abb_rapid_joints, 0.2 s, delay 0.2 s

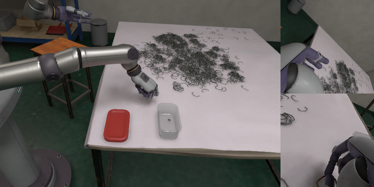R joints -14 83 18 136 -61 -118, 747 -29 23, 1 14 -99, 82 -57 -8, 0, tips 17 43 112, 23 55 114, 6 32 84, -11 28 73. L joints -18 10 133 68 -66 50, 478 317 294, 99 0 -17, 6 -94 34, 106, tips 17 12 136, 28 -115 137, 5 -116 138, -18 -116 134. Camera 592 -748 635, 13 77 -63, 99 -13 5
T_ROB_R: MoveAbsJ [-14.0,82.6,17.8,136.1,-60.9,-118.4], vmax, fine, tool0;
T_ROB_R: g_MoveTo 0.0;
T_ROB_R: Set_thumb [17.3,43.4,112.5];
T_ROB_R: Set_index [23.4,55.2,113.8];
T_ROB_R: Set_middle [5.5,31.5,84.3];
T_ROB_R: Set_ring [-11.0,28.3,73.2];
T_ROB_L: MoveAbsJ [-18.2,10.1,132.9,68.3,-66.1,50.0], vmax, fine, tool0;
T_ROB_L: g_MoveTo 105.6;
T_ROB_L: Set_thumb [16.5,12.1,135.7];
T_ROB_L: Set_index [28.4,-114.9,137.3];
T_ROB_L: Set_middle [5.5,-115.6,137.8];
T_ROB_L: Set_ring [-17.6,-116.0,133.8];

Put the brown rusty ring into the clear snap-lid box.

T_ROB_R: MoveAbsJ [-14.5,80.8,20.9,133.9,-59.7,-114.8], vmax, fine, tool0;
T_ROB_R: Set_thumb [18.2,46.3,110.8];
T_ROB_R: Set_index [23.5,52.0,111.7];
T_ROB_R: Set_middle [5.5,32.6,81.6];
T_ROB_R: Set_ring [-10.9,28.3,72.8];
